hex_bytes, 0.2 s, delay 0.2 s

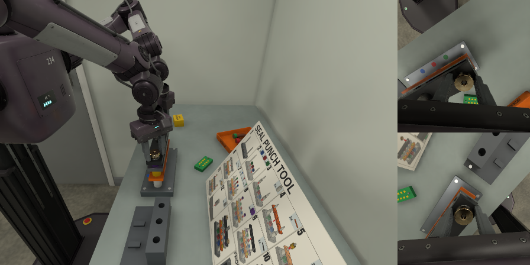R -124 388 489, 0 100 0, -74 0 -67, 40. L -130 387 673, 0 100 0, 56 0 83, 40. Base. Camera 1401, 2 53 85, 100 -3 0

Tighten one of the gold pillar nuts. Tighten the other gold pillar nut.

7FA7FB8057FF8026F1FFF8068028027FF8026F1FFF800800800
